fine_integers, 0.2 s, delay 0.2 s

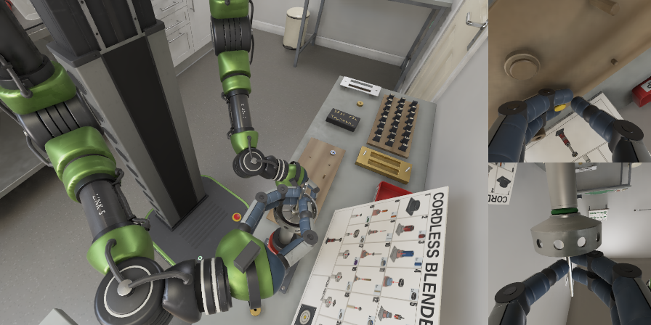R 475 -82 1117, 2 100 0, -100 2 0, 0, tips 0 -9 144, 12 8 145, -12 8 146. L 457 120 788, 61 11 -78, 43 79 44, 4, tips 0 10 146, 12 -5 142, -12 -17 149. Base. Camera 521 -265 1434, -38 47 -79, 78 63 0
47534,-8245,111733,-11970,12177,11910,0,0,-880,14431,1152,845,14514,-1151,810,14578,45696,12012,78770,7662,23943,4066,372,0,1013,14582,1151,-470,14236,-1152,-1668,14898,0,0,0

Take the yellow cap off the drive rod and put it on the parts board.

47541,-8248,111745,-11969,12174,11911,26,0,730,13681,1151,-516,13915,-1152,-639,13928,45708,11942,78848,7659,23942,4067,429,0,1022,14579,1151,-609,14308,-1152,-1510,14791,-14,3,-3
